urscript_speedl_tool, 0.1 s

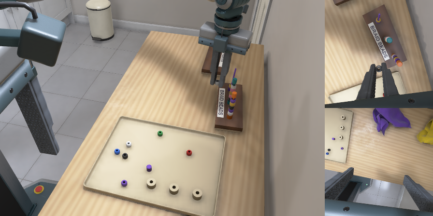R -161 286 171, 0 100 0, -18 0 -98, 128. L 164 509 675, 0 100 -1, 88 0 -47, 15. Base. Camera 655, 0 68 74, 100 0 0

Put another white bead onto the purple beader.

speedl(in_tool([0.000, 0.000, 0.000, 0.00, 0.00, 0.00]), a=5) # right
rq_move(0) # right
speedl(in_tool([0.227, 0.029, -0.029, 0.00, -0.01, -0.20]), a=5) # left
rq_move(255) # left
set_base([0.000, 0.000, 0.00])
